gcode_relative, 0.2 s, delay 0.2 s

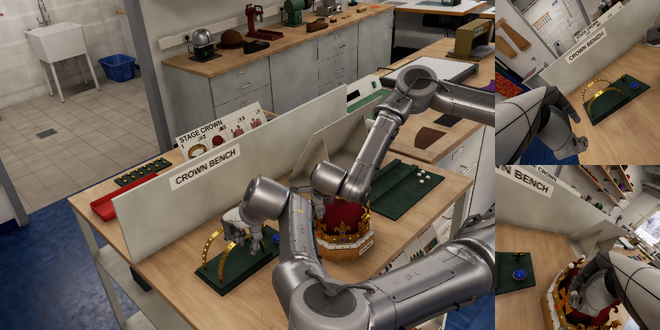R 589 126 1018, 5 -2 -100, 66 -75 5, 4, tips 17 39 134, 26 59 136, 7 59 134, -11 47 60. L 568 425 1101, 0 0 -100, -100 0 0, 16, tips 15 -28 134, 17 -73 135, 7 -47 80, -11 -44 71. Base. Camera -81 898 1797, 68 -53 -50, -66 -74 -11

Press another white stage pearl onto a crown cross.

T1 G91 G1 X0.3 Y0.0 Z0.5 A0.0 B0.0 C0.0 S0.0
T1 M100 (thumb) -1.0 -11.7 3.9
T1 M100 (index) 2.6 11.0 4.4
T1 M100 (middle) 0.0 1.8 0.8
T2 G91 G1 X0.0 Y0.0 Z0.0 A0.0 B0.0 C0.0 S16.0
